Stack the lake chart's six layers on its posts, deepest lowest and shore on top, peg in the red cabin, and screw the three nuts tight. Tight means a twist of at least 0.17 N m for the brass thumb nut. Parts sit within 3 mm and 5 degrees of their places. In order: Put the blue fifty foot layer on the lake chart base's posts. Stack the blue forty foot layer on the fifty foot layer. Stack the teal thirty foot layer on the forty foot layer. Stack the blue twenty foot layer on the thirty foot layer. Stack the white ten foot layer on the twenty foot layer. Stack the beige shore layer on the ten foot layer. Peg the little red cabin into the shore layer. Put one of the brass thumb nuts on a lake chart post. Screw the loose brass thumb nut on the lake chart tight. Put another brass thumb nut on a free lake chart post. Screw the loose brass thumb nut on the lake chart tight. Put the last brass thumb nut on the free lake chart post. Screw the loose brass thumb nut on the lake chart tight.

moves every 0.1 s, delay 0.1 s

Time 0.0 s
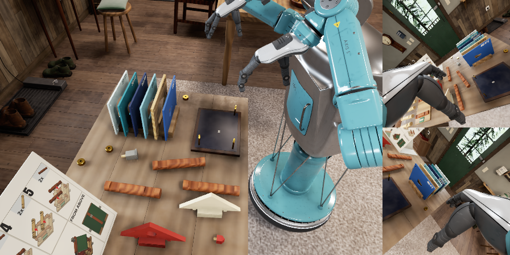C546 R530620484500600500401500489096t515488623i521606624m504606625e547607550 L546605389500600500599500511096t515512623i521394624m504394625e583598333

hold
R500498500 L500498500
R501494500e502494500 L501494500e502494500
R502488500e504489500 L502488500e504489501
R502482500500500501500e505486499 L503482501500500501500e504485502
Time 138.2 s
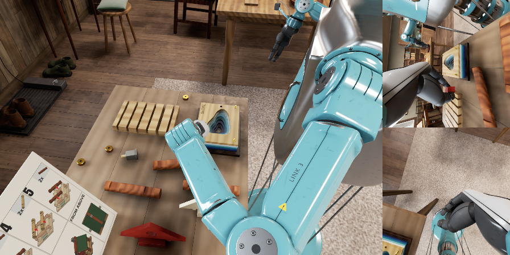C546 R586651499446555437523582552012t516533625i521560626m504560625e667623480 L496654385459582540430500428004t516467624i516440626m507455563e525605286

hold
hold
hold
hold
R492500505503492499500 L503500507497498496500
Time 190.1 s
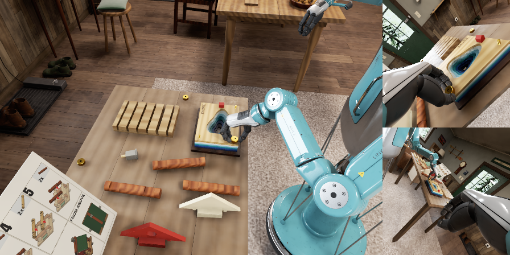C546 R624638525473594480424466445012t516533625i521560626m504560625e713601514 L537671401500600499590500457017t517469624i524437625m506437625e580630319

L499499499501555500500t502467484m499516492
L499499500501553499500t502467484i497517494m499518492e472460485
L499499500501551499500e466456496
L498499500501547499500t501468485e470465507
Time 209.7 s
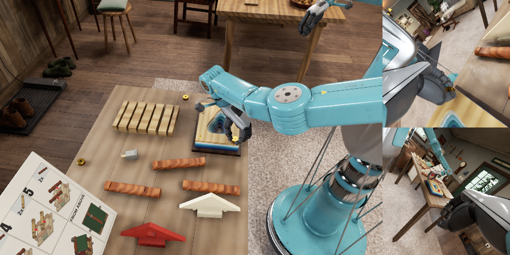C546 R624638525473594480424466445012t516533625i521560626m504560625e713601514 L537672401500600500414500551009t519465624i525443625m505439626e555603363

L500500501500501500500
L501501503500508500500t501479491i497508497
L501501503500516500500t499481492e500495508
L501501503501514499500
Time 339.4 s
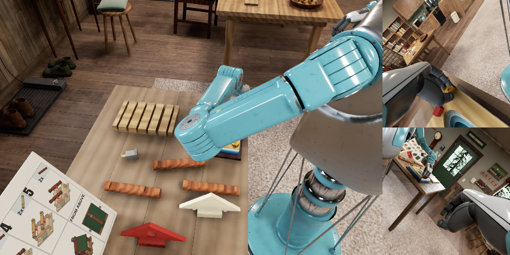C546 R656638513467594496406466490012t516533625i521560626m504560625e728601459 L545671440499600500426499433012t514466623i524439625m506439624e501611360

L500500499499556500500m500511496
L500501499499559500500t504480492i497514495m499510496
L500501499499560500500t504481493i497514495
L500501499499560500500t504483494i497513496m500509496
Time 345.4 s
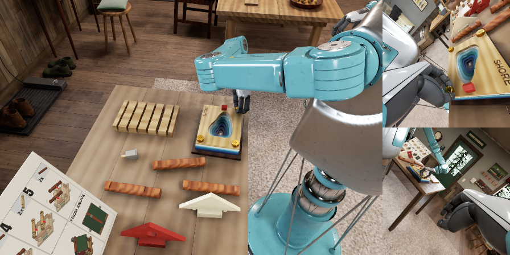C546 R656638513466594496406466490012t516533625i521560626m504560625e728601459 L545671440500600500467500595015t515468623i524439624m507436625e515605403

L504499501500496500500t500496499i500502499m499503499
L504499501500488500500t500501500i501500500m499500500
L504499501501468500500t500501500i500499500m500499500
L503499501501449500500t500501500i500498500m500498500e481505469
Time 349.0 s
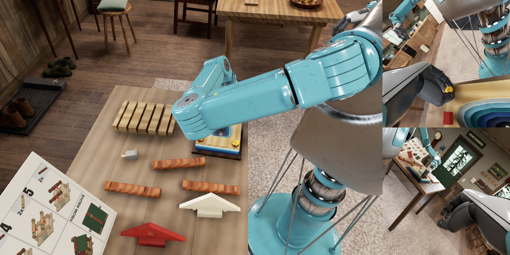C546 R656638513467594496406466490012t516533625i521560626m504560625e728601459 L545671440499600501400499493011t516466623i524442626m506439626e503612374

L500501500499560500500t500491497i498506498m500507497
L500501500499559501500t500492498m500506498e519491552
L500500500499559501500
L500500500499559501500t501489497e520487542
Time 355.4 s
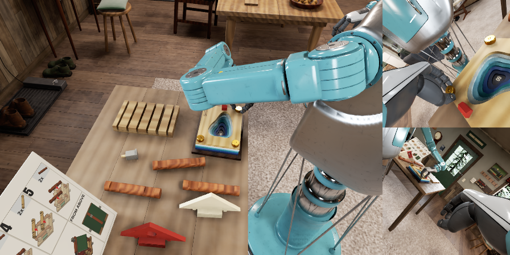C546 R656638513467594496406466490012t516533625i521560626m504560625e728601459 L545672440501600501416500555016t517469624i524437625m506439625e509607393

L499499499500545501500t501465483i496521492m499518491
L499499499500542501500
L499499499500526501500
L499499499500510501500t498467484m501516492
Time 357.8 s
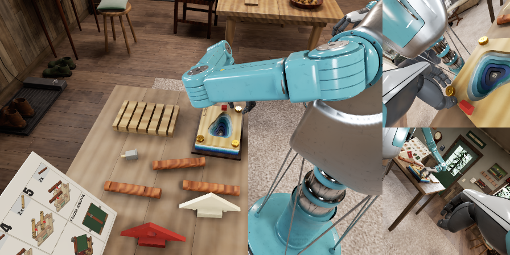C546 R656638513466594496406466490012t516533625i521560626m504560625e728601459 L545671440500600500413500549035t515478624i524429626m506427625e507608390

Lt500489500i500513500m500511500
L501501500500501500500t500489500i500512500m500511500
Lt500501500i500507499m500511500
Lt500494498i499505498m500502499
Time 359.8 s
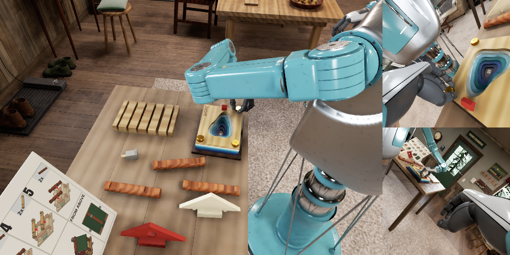C546 R656638513466594496406466490012t516533625i521560626m504560625e728601459 L545672440499600500418499557014t521469624i529444624m505436625e508607392

L501500500500491500500t496510500i499483501m501488500
L500500500500497500500t495512501i496482502m501489501
Lt495509501i496490502m501495501
Lt497502501i496498501m501501501
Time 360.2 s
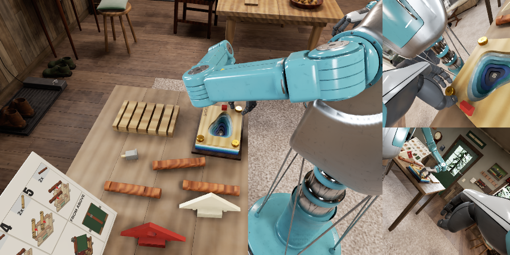C546 R656638513466594496406466490012t516533625i521560626m504560625e728601459 L545672440499600500414499550040t516481624i527426626m506426625e507608390

Lt499494500i497504500
L500499500501500499500t500488500i498509500m500507500
L499499500t500486500i499514500m500512500
Lt500488500i500513500m500513500
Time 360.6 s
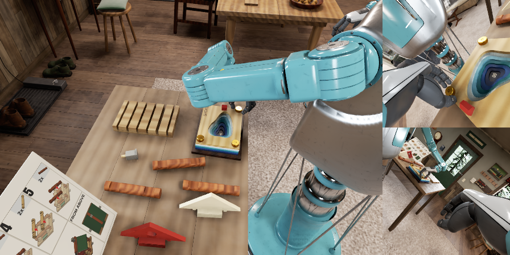C546 R656638513466594496406466490012t516533625i521560626m504560625e728601459 L545671440500600501414500550023t515471625i524434626m506433626e507608390

L500501499500501500500t500496500i500507500m500508500
Lt501493498i499505499m500504498
L500501500500503500500t502478492i497510496m499510495
L499501500500510500500t504466484i497516493m499515491
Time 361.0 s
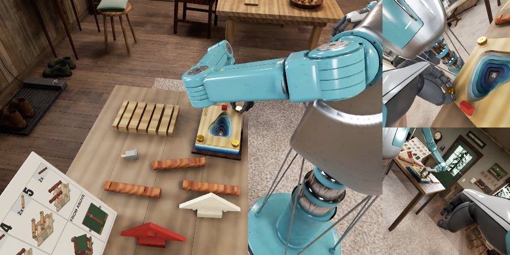C546 R656638513466594496406466490012t516533625i521560626m504560625e728601459 L545671440500600501416500554015t515469625i524440626m506437626e507608390

L500500500500518500500t504466484i497516493
L501500500499522500500t503465484i497518493m499518492
L500500500499521500500t502463482i496520492m499518492
L500499500500514501500t500462481
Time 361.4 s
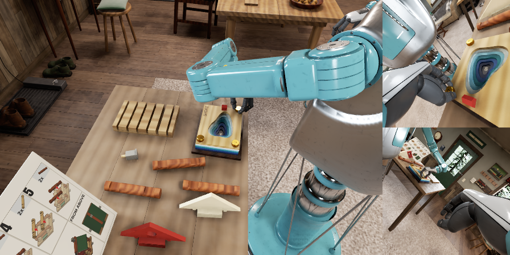C546 R656638513466594496406466490012t516533625i521560626m504560625e728601459 L545672440501600500433500574012t519467624i526442625m505439625e511607396

Lt499464483i495517493
L501500499500501500500t498467485i494514494
Lt497469486i494513495m502516492
L502500500500501500500t497472488i496512495m502515493
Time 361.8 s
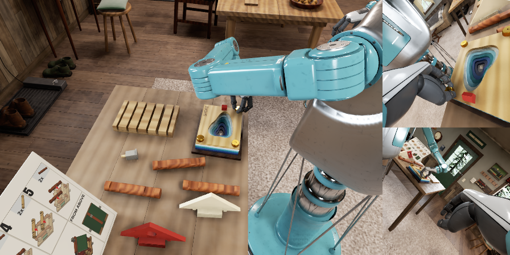C546 R656638513466594496406466490012t516533625i521560626m504560625e728601459 L545671440500600500437500577011t519466624i524443625m504438626e511607397

L503500500500510500500t496473488m502514493
L504500500500517500500t496474489i497512495
L504500500500513500500t495475490i497511496m500514494
Lt493475490m500513494
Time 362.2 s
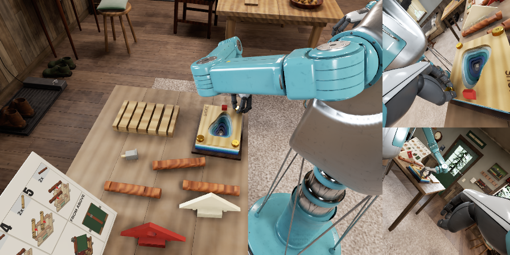C546 R656638513466594496406466490012t516533625i521560626m504560625e728601459 L545671440500600500450500587012t520467624i524442625m506438625e513607400

hold
Lt492474489m500514494
L503500501500502500500
L503500501501511500500
L503500501501518500500t491473488i498512495m500515493e506494511
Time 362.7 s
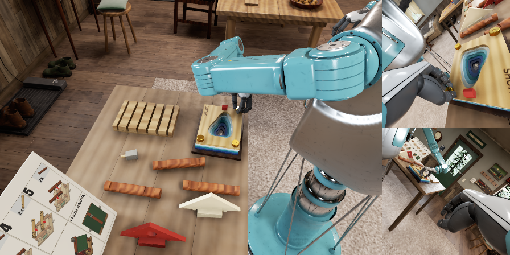C546 R656638513467594496406466490012t516533625i521560626m504560625e728601459 L545671440500600500453500588012t520467624i524442626m506438626e514606401

L503500501500514500500
hold
hold
L500500500500500500500t490472487
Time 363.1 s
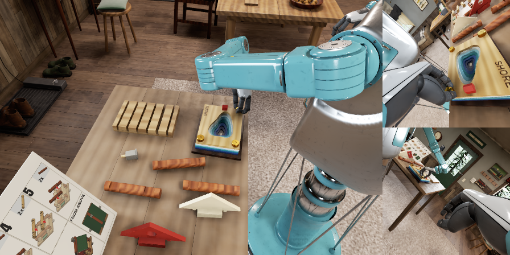C546 R656638513466594496406466490012t516533625i521560626m504560625e728601459 L545671440499600500467500594012t520467624i525443625m506438626e515605403

hold
hold
hold
L500500500500500500500t490472488i497510496
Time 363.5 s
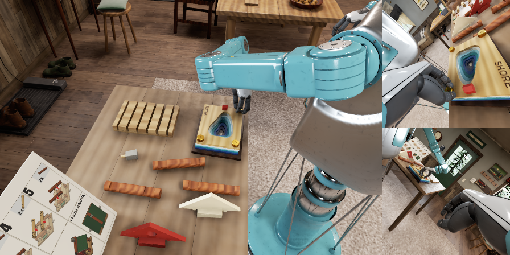C546 R656638513466594496406466490012t516533625i521560626m504560625e728601459 L545672440499600500466500594012t519467624i525443625m506437626e515605403

hold
hold
hold
L501500500500500500500t493473488
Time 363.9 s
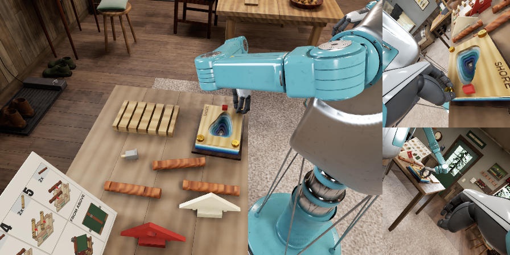C546 R656638513466594496406466490012t516533625i521560626m504560625e728601459 L545671440499600500466500594012t517467624i524443625m506437626e515605403

L502500501501495499500t495487495i499505498m500508497
L504500501501489499500t500501500i500499500m500501500
L504500501500486499500m500499500
L504500501500483499500t500501500i500498500m500498500
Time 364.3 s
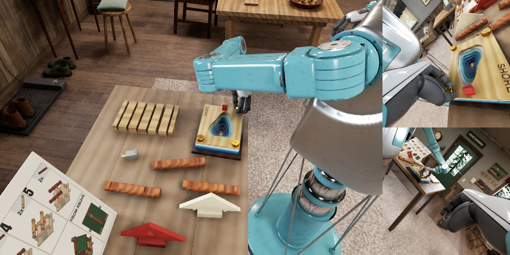C546 R656638513467594496406466490012t516533625i521560626m504560625e728601459 L545671440500600500456500590015t517469624i525442625m506436626e513606401

L503500501500477500500t500501500i499498500m500498500
L502500501500472500500t500502500i499498500m500497500
L500500501500469500500t498508499i500490499m500492499
L500500500500471499500t497510499i500487499
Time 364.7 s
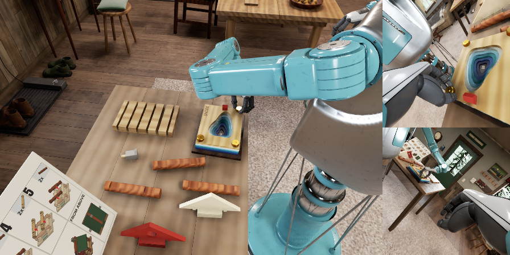C546 R656638513466594496406466490012t516533625i521560626m504560625e728601459 L546671440500600500427500568021t518472625i524438626m506433626e510608394

L500500500500482499500t498508500i499487499m500496500e492500486
Lt499503500i499495500m500499500
L500500500500499500500i500501500
Li500503501
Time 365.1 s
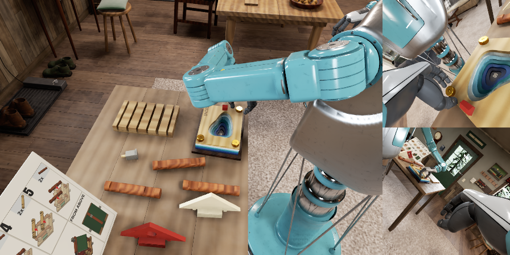C546 R656638513466594496406466490012t516533625i521560626m504560625e728601459 L546671440501600500414501550038t516480624i524425625m506428625e508608390

Lt499499500
Lt499497500m500503500
L498500500t500492500i500506500m500508500
L497500499500501501500t500489500i500512500m500512500
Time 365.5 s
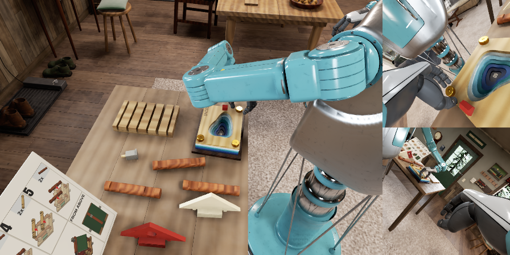C546 R656638513466594496406466490012t516533625i521560626m504560625e728601459 L546671440501600500414501550034t515478624i524428626m506429625e507608390

Lt500489500i500513500m500512500
L499500500t500490500m500501500
L498500500500501500500t500501500i500502499m500502499
L498500500500503500500t501487495i498507497m500509495
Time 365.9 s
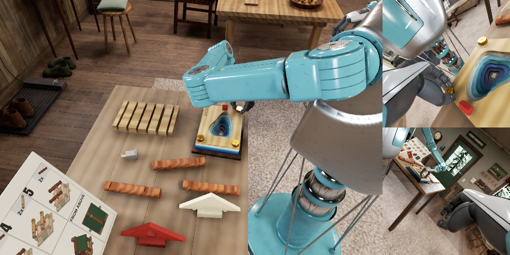C546 R656638513466594496406466490012t516533625i521560626m504560625e728601459 L545671440500600500414500551018t515469625i524438626m506435627e507608390

L499501500500510500500t503474489i497514494m499518492
L499500500500518501500t505464482i496519492m499522489
L499500501500522501500t504466483
L499500500500521500500t503466483i497519492m500521490
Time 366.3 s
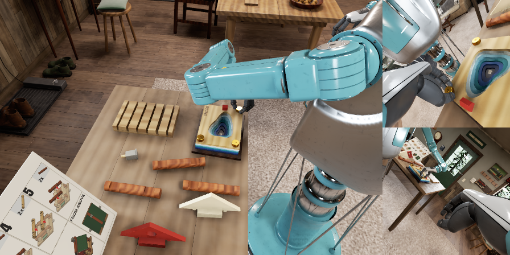C546 R656638513466594496406466490012t516533625i521560626m504560625e728601459 L545672440500600500425500566014t517467623i523439625m505437625e510607395

L499499500500514500500
Lt500469486i498518493m499520491
Lt499468485
Lt499466483i497519492m497521490
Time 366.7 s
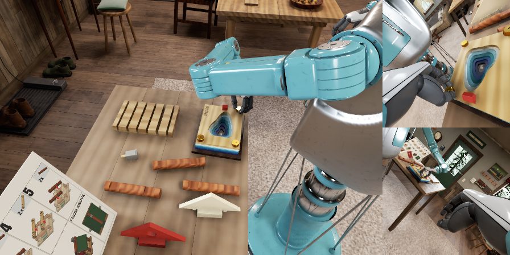C546 R656638513466594496406466490012t516533625i521560626m504560625e728601459 L545671440501600500437500578014t519467624i523440625m508437625e511607397

L498500500500501501500m497520490
L498500500500509501500
L498499501500516501500
L499499501500513501500
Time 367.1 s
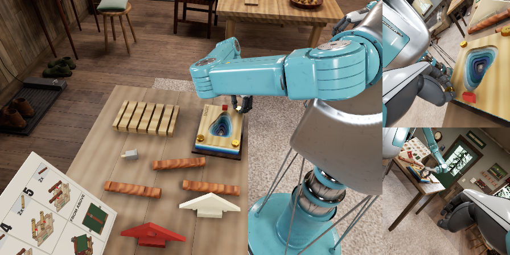C546 R656638513466594496406466490012t516533625i521560626m504560625e728601459 L545671440500600500447500585013t519467623i522440625m507437625e513606399

Lt498467483
hold
hold
L499499501501510500500t496467484
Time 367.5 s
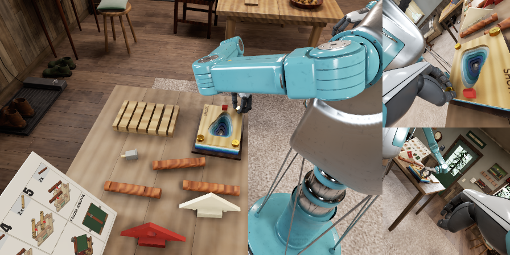C546 R656638513466594496406466490012t516533625i521560626m504560625e728601459 L545671440500600500451500587013t520467623i522440625m507438625e513606400

L499499501501518500500
L499499501500514500500t494467484
hold
hold
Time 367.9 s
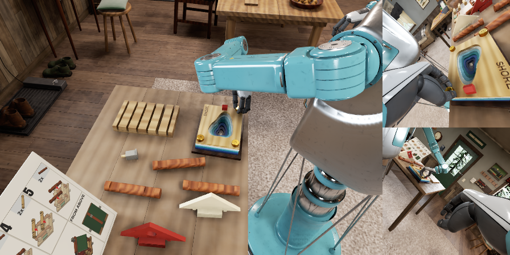C546 R656638513466594496406466490012t516533625i521560626m504560625e728601459 L545672440500600500466500594012t521466623i522440625m506438625e515606403

L500499501501494501500t497475490i499514495m499514494e497497498
L500499501501487501500t497491497i500505498m500505498
L500499501500484500500t500501500i500499500m500499500
L500499501500483500500t501501500i499498500
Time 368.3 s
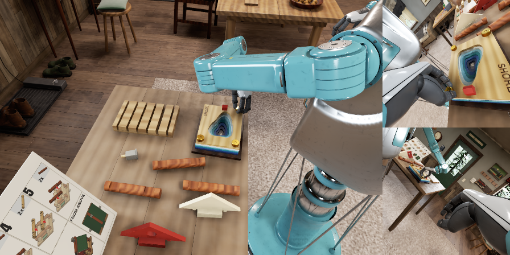C546 R656638513466594496406466490012t516533625i521560626m504560625e728601459 L545671440500600500455499589014t520467624i523440625m506438626e513606401

L500500501501478500500t501501500i499498500m500499500
L501500500501472500500t501502500i499498500m500499499
L500500500500469500500t499506500i499495500m500496499
L500500500500471499500t497511500i500490500m500492499e488501479
